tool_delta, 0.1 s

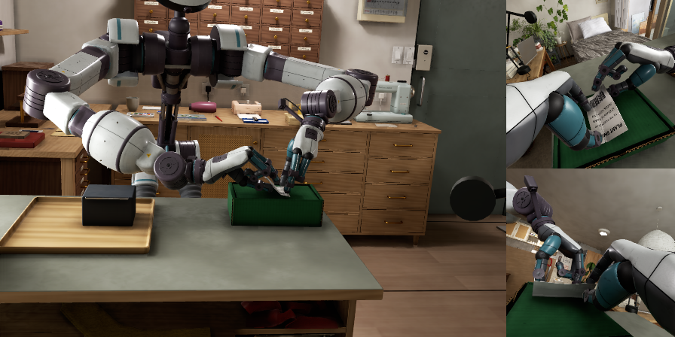R 66 392 1428, 84 53 8, 53 -80 -28, 0, tips 22 44 153, 25 72 154, 9 56 79. L 112 408 1492, -34 94 -6, -9 3 100, 30, tips 22 -23 154, 21 -93 155, 8 -55 93. Base. Camera 1361, 1 24 97, 100 -6 0

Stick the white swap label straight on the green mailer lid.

R496496491t500501499i499500500m500500500 L498500505499500500501t498500500i499500500m500500500 B500500500
